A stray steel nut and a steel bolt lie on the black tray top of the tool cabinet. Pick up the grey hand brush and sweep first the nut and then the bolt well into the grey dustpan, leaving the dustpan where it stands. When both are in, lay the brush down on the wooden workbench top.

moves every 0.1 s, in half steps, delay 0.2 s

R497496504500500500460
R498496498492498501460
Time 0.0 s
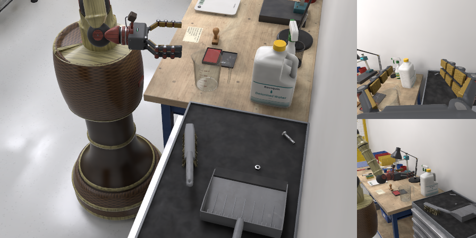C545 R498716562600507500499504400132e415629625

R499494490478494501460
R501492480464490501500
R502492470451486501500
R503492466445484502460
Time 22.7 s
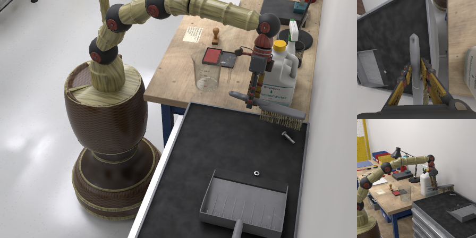C545 R560771541486593467537536586026e477714614

R484496485
R468496467496496499500
R451496446496492499500
R441498437494490499500
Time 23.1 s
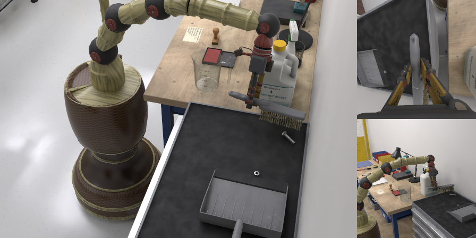C545 R558771539486593467537536586026e475713613

R434500430494490501500
R434500430494490501500
R439506434494490501500
R448514444494492501500
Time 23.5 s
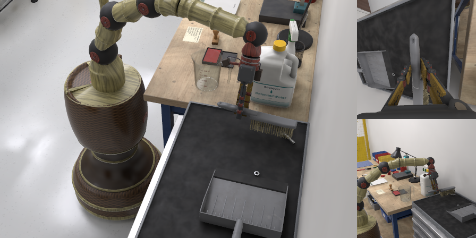C545 R545771525487592463530540587026e466709610

R467522465496494501500
R486526484498498500500
R498516498
R499504504
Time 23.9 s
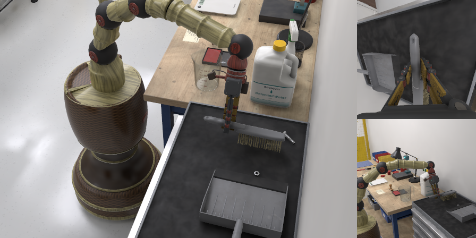C545 R536776514488591459524542587026e463709608

hold
hold
hold
hold
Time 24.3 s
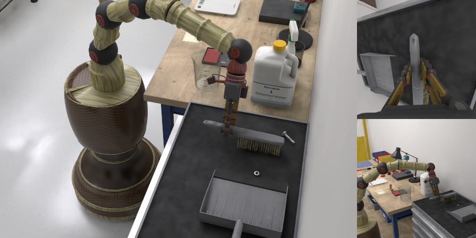C545 R536778514488591459524542587026e463709608

R500496502
R500498502
R497502504
R497504504
R497502504
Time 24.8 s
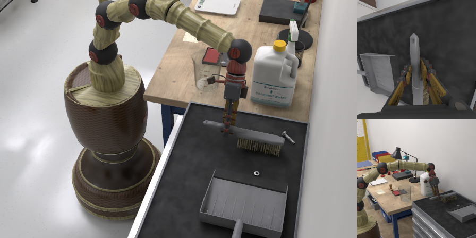C545 R536778514488591459524542587026e463709608

R500502502
R500502502
R497494504
hold
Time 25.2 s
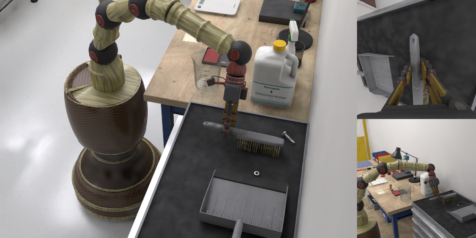C545 R537780514489591459525542587026e463709608

hold
hold
hold
hold
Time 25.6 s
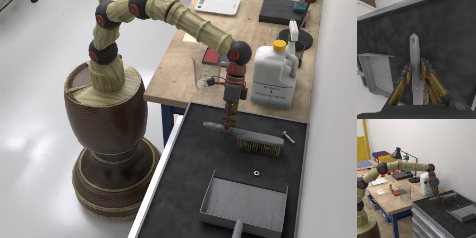C545 R536780514488591459524542587026e463709608

R498492502
R494492489500500500500
R474492419
R451496341500500498500
R443498324
R458494374
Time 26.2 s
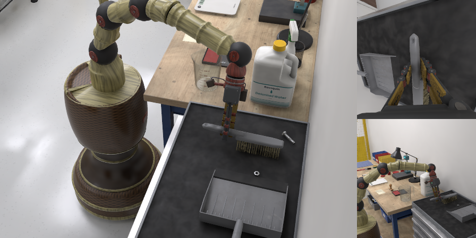C545 R533779503487591460524542587026e464715597

R474484429
R481478453
R481482449
R479486440
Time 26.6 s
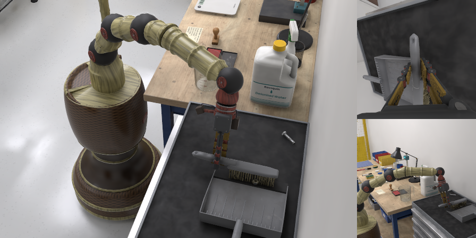C545 R525778478488591460524541588026e465723585

R479488438e517572440
R480484442e522588434
R485482453
R488478470e524586447
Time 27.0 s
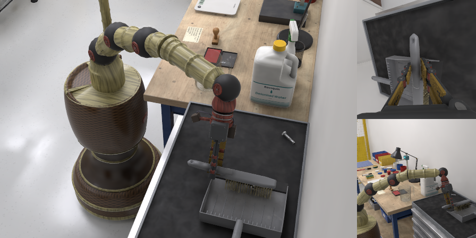C545 R521776465487591460524541588026e467736573

R495470495
R506456531e506480511
R515450563e497418548
R524454586498502498500e494402566
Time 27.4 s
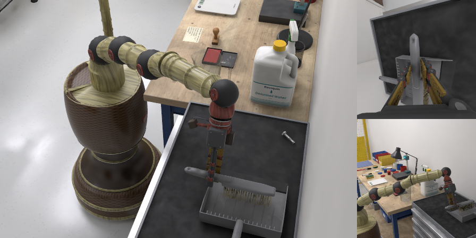C545 R519771459488591460524542587026e470742569

R530470595e499422564
R537486594500502498500e506446557
R539490591500504498500e510460552
R539490591e513466548
